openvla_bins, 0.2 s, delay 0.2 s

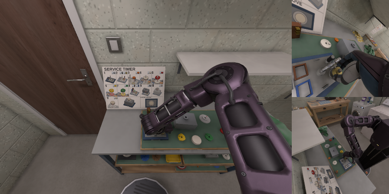R 95 189 543, 1 72 70, 85 -38 38, 19, tips 13 22 105, 20 54 105, 5 54 106, -9 36 47, -18 35 42. Base. Camera 572, 0 -72 -70

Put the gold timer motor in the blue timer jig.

128 131 130 128 128 128 12 128 128 128 128 128 128 128 128 128 128 128 128 128 128 128 128 128 128
